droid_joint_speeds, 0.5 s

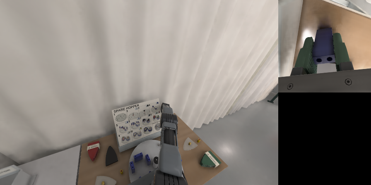R joints 37 79 42 8 56 -69, 578 -358 851, 10 6 -99, 47 -88 0, 28. Torso joints 594. Base. Camera 22 132 1643, 78 -33 -54, -39 -92 0

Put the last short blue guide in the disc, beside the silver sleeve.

[0.09, -0.40, 0.56, 0.02, -0.14, -0.23, 0.81, 0.000, 0.000, 0.000, 0.000]
